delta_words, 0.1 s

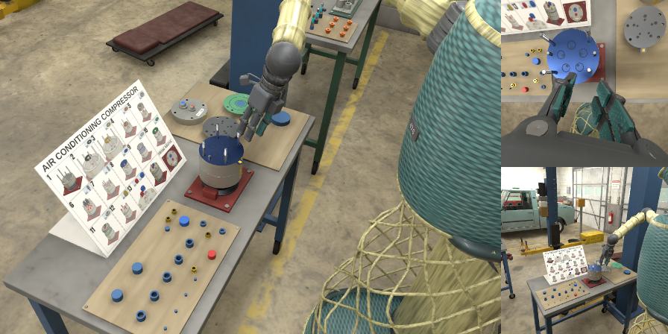R 56 775 960, -27 96 0, 66 19 73, 38. Camera 991, 5 69 72, 100 -7 0

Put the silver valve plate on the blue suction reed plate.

R right 5 up 6 away 43 tipnear 6 cw 1 tipleft 4
